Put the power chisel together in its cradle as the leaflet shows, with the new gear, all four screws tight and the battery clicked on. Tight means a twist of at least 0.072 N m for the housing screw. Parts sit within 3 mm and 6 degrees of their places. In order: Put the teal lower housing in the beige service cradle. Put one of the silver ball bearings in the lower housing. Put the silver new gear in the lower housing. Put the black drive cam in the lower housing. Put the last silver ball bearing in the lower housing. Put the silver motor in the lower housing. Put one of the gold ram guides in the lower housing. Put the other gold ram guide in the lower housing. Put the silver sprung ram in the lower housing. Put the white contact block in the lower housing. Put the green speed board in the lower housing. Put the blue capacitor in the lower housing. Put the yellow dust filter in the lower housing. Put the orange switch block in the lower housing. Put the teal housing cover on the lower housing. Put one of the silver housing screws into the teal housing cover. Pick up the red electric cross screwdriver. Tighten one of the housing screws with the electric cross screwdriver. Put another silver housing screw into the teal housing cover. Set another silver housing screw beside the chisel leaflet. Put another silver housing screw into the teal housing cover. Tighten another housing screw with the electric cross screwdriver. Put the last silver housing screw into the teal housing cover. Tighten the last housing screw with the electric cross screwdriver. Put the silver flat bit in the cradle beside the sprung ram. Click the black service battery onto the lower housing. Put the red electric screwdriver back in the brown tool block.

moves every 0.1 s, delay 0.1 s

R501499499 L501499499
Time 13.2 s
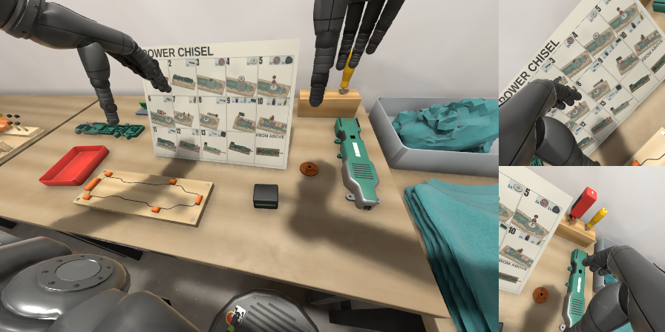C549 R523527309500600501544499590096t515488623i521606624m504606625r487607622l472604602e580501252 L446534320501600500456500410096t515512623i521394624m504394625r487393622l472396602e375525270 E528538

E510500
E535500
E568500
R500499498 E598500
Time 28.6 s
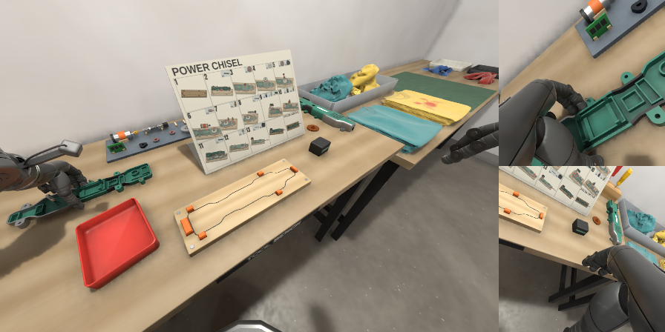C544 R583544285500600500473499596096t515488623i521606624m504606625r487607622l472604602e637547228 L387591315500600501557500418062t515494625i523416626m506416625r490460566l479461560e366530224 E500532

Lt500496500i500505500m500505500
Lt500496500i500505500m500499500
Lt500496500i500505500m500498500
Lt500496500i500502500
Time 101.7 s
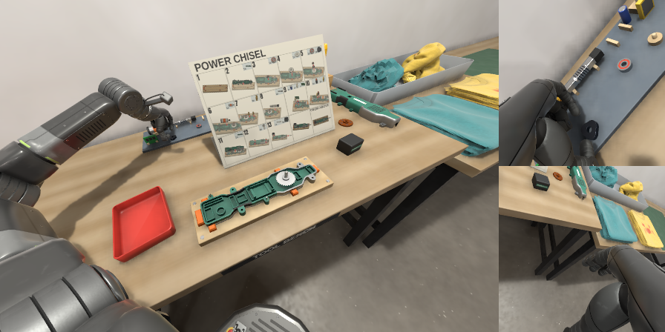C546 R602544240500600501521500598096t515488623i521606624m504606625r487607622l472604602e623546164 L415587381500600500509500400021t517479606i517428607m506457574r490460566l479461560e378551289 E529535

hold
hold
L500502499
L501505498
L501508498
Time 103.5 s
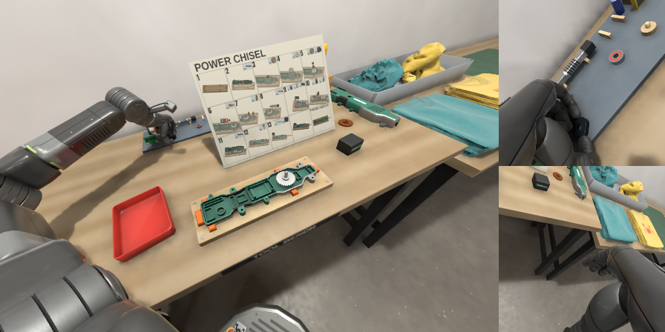C546 R602544240500600501521499598096t515488623i521606624m504606625r487607622l472604602e623546164 L415593380501600500508500400014t517474606i517433608m506457574r490460566l479461560e377553288 E529535

Lt500502500i500501500
Lt500499499i500502499m500500499r500500499l500500499
Lt500497498i500503498m500500497r500500497l500500497
Ll501500497
Lt501497499i501504499m500500497r500500497
Lm500500497r500500497l501499498
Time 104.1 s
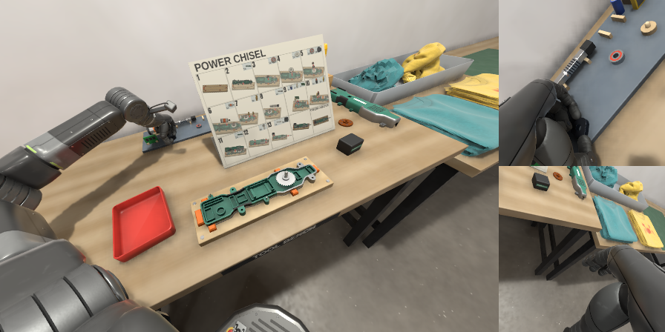C546 R602544240500600501521500598096t515488623i521606624m504606625r487607622l472604602e623546164 L415593380501600500508500400013t517473606i517434607m506457572r490460564l479461557e377553288 E529535

Lm500500497l500500498
Lt500497499m500500497r500500497l500500498
Li500505499m500500497r500500497l500500498
L501498500m500500497l500499498
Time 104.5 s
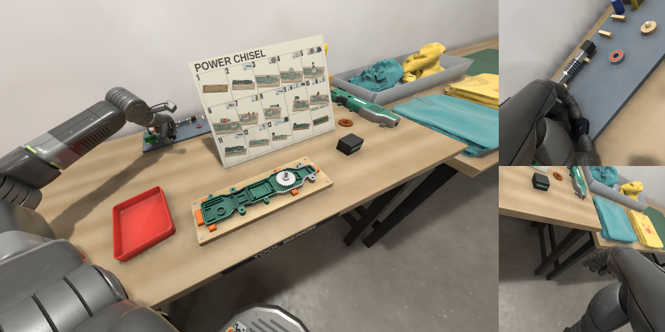C546 R602544240500600501521499598096t515488623i521606624m504606625r487607622l472604602e623546164 L415593380501600500508500400012t518473606i518434607m506457568r490460560l479460555e378553288 E529535

Lm500500497r500499497l500499498
L500496499
L500493499m500499498l500499498
L500490500
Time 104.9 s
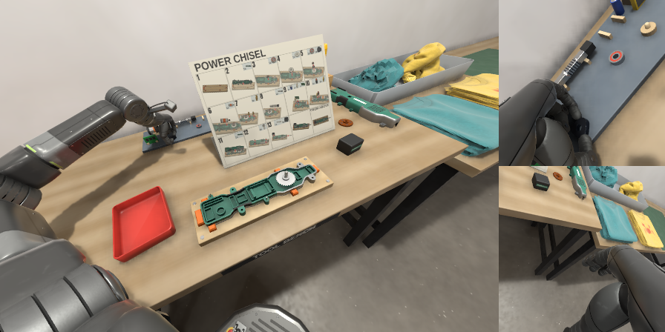C546 R602544240500600500521500598096t515488623i521606624m504606625r487607622l472604602e623546164 L415592380501600500508500400012t518473606i517434608m506456564r490459557l479459552e378553288 E529535

L500489500i501505498r500499499l500499499
L500489500
L500488499
L500486499m500499499r499498499
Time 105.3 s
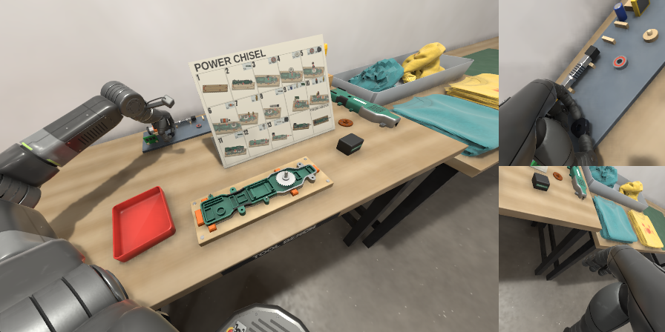C546 R602544240500600501521500598096t515488623i521606624m504606625r487607622l472604602e623546164 L415588380500600500508500400013t518473606i517434608m506455563r490458556l478458551e378552288 E529535

L500484499
L500484499
L500489499
hold
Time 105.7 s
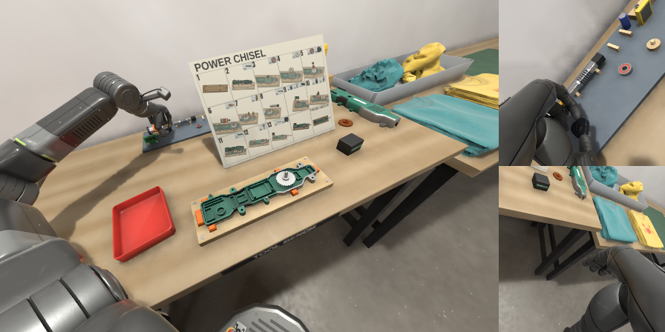C546 R602544240500600501521500598096t515488623i521606624m504606625r487607622l472604602e623546164 L415582380501600500508500400013t518473606i518434608m506455563r490457556l478458551e378550289 E529535

hold
hold
L500488496500502500500
L499475492500504500500
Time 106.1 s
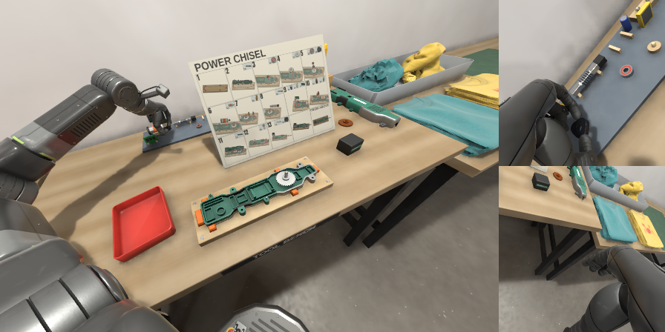C546 R602544240500600500521500598096t515488623i521606624m504606625r487607622l472604602e623546164 L415581379500600500507500400013t518473606i518434608m506455563r490457556l478458551e378550289 E529535

L500464485500508500500
L501462478500511500500
L505472472500515500500
L509485469500518500500e496518492
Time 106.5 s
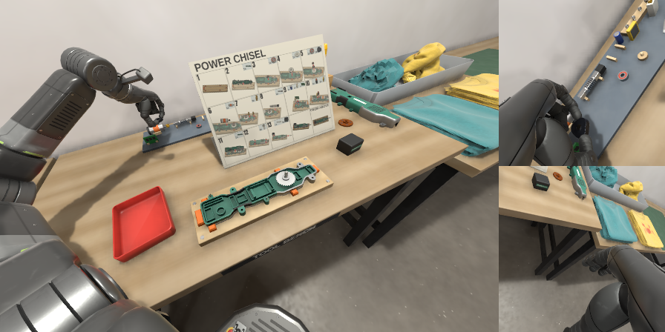C546 R602544240500600501521499598096t515488623i521606624m504606625r487607622l472604602e623546164 L416567371501600501492501400013t518473606i518434608m506455563r490457556l478458551e377554287 E529535

L510493467499518500500
L510493466499519500500
L511495467499519500500
L511493469500519500500e498514494
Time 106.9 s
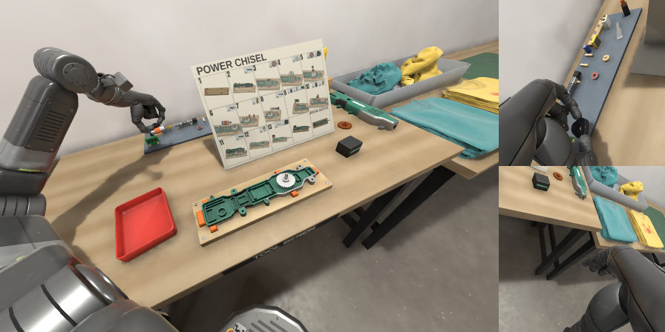C546 R603546241500600500521500598096t515488623i521606624m504606625r487607622l472604602e623547164 L420566358501600500466501406013t518473606i518434608m506455563r490457556l478458551e377564285 E529535

L511493468500519500500
L511494468499519500500
L511493469499519500500
L514495469499519500500
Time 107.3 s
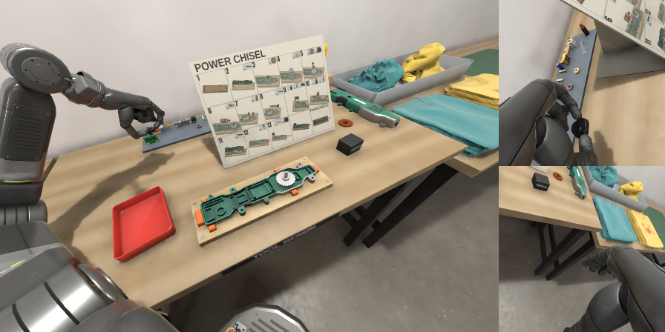C546 R602544241500600501521499598096t515488623i521606624m504606625r487607622l472604602e623546164 L424562345501600501442501419013t518473606i518434608m506455563r490457556l478458551e376568282 E529535

L520497471499518500500
L526498474499518500500
L531499477499519500500
L533499478499519500500
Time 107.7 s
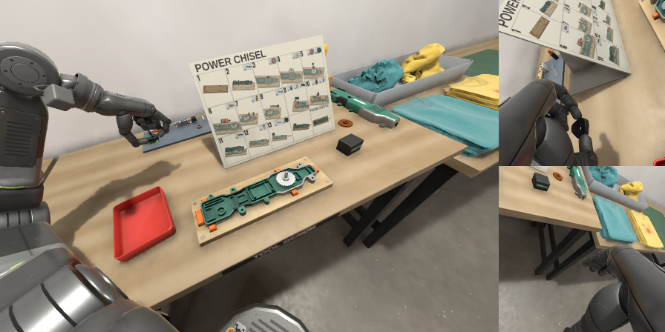C546 R602544241500600501521499598096t515488623i521606624m504606625r487607622l472604602e623546164 L434562334500600500422500437013t518473606i518434608m506455563r490457556l478458551e376568283 E529535

L533499479499519500500
L532500479499519499500
L532500480500518499500
L533501479500518499500
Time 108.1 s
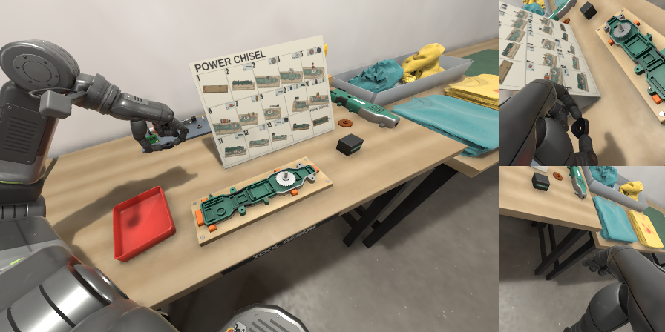C546 R602544241500600501521500598096t515488623i521606624m504606625r487607622l472604602e623546164 L448562325500600500408500460013t518473606i518434608m506455563r490457556l478458551e376562285 E529535

L533500479500518499500
L533500479499519499500
L535502483499519500500
L538505486500519500500t499497499
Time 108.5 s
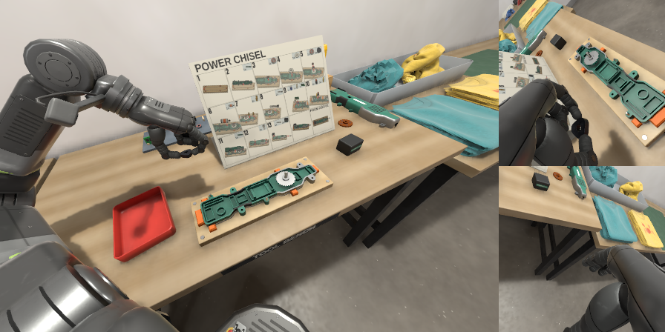C546 R602544241500600501521499598096t515488623i521606624m504606625r487607622l472604602e623546164 L463563317499600500401499489013t518473606i518434608m506455563r490457556l478458551e377551288 E529535

L542507491500518499500
L544509496500518499500
L544511500499518499500e528455521
L543511501500519499500
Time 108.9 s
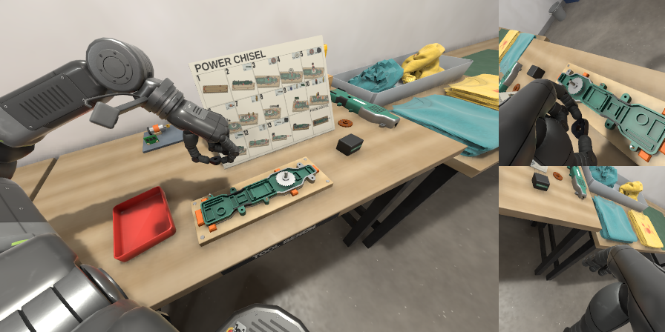C546 R602544241500600501521499598096t515488623i521606624m504606625r487607622l472604602e623546164 L479566315499600499401499513013t517473607i518434608m506455563r490457556l478458551e385530294 E529535

L542511501500518499500
L542510500500518499500
L544511500500518499500
L544512501500518498500
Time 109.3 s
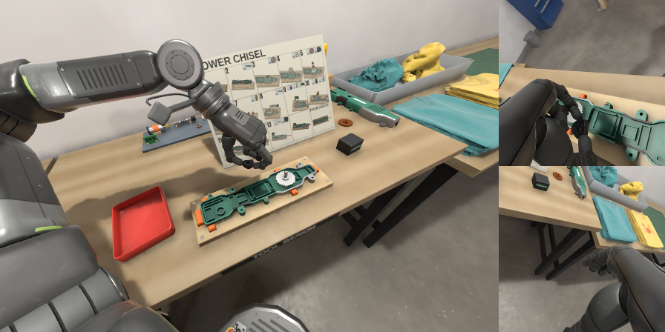C546 R602544240500600501521499598096t515488623i521606624m504606625r487607622l472604602e623546164 L496570315499600499408499538013t517473607i518434608m506455563r490457556l478458551e402518305 E529535

L544515504500518499500
L541518506500516499500e547509529
L530518506500511499500
L518516506500506499500
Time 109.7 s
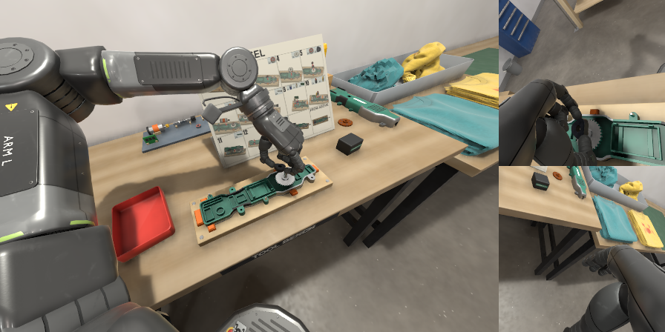C546 R602544240500600500521500598096t515488623i521606624m504606625r487607622l472604602e622546164 L512577317499600499419500558013t517473607i518434608m506455563r490457556l478458551e421519316 E529535

L507508503
hold
hold
hold
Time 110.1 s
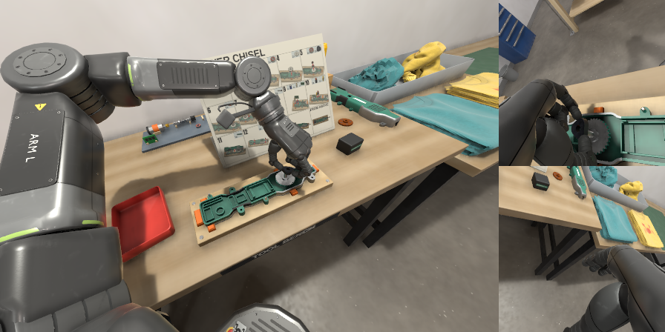C546 R602544240500600501521499598096t515488623i521606624m504606625r487607622l472604602e622546164 L514580318500600499420500560013t517473607i518434608m506455563r490457556l478458551e423520317 E529535

hold
hold
L498499500
L497499500
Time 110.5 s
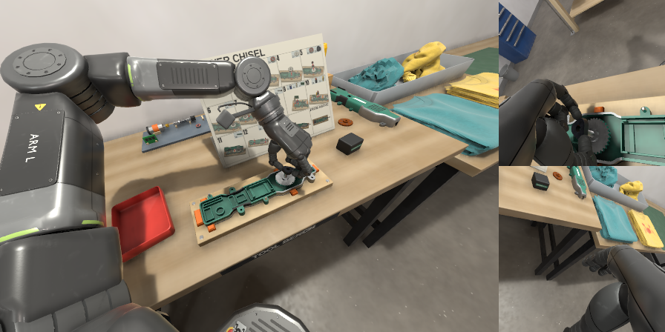C546 R602544240500600500521500598096t515488623i521606624m504606625r487607622l472604602e622546164 L514580318500600499420500559013t517473607i518434608m506455563r490457556l478458551e423520317 E529535

hold
hold
hold
L499499499502500498500
L498498499504500496500
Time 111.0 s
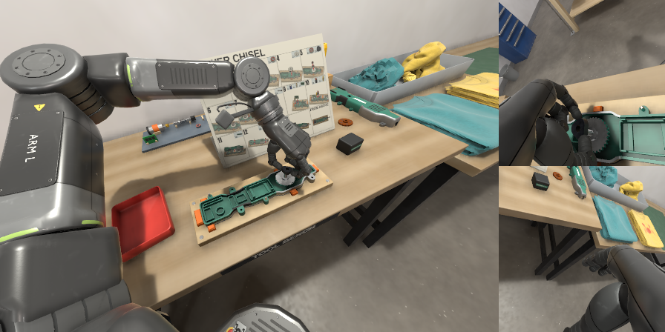C546 R602544240500600500521500598096t515488623i521606624m504606625r487607622l472604602e622546164 L514580318501600501419500559013t517473607i518434608m506455563r490457556l478458551e422520317 E529535

L497498499506499494500
L496498499507499494500
L496499499507499493500
L497498499507499493500
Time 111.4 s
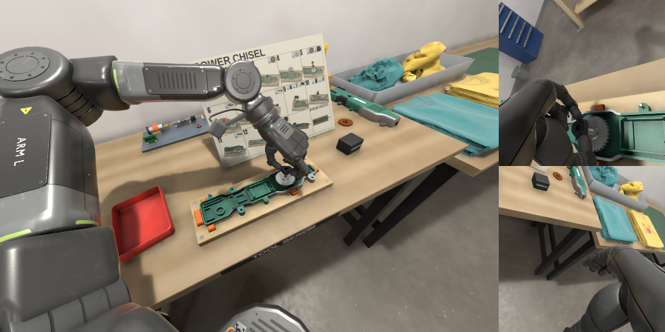C546 R602544240500600501521500598096t515488623i521606624m504606625r487607622l472604602e622546164 L514579318509599510419502558013t517473607i518434608m506455563r490457556l478458551e417521315 E529535

L497499499505499494500
L498498499504499496500
hold
hold
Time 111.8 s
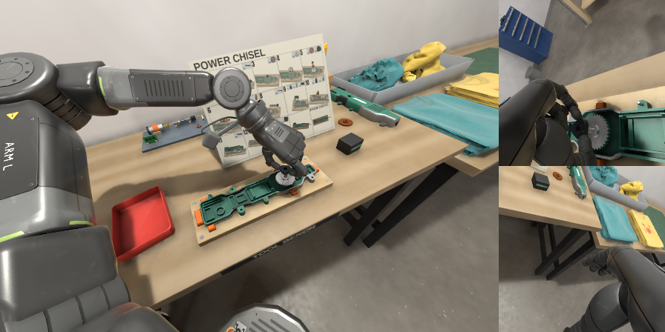C546 R602544240500600501521500598096t515488623i521606624m504606625r487607622l472604602e623546164 L513579319515598516418503557013t517473607i518434608m506455563r490457556l478458551e413521313 E529535

hold
L500500500
L500500500501500500500
L500501499
L500501498
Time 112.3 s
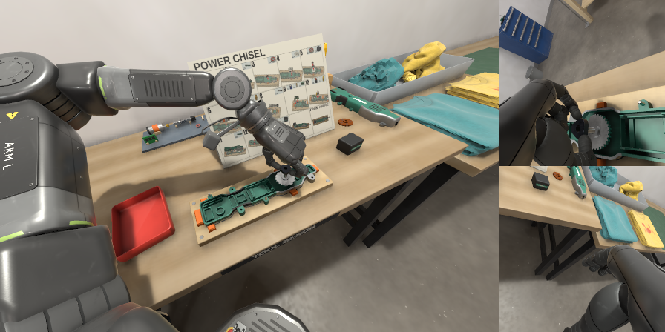C546 R602544240500600500521500598096t515488623i521606624m504606625r487607622l472604602e622546164 L514580319515598517418503557013t517473607i518434608m506455563r490457556l478458551e414521313 E529535

L500501499
L500501499
L499501500
L498502500
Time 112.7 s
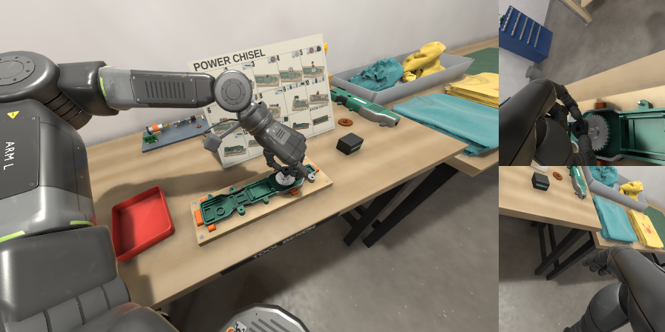C546 R602544240500600501521500598096t515488623i521606624m504606625r487607622l472604602e622546164 L514580318515598517418502557013t517473607i518435608m506455563r490457556l478458551e414521314 E529535

L498502499
L499502499
L499502499
L499502499
